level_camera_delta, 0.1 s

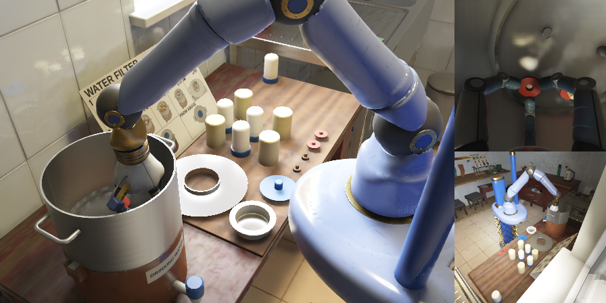R -161 632 608, 7 100 2, -70 4 72, 32, tips 0 -25 132, 21 11 132, -21 11 132. Base. Camera 805, -1 62 79, 100 1 0

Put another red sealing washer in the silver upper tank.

R500504499500500500485t500503499i497498498m504499498 B500500500
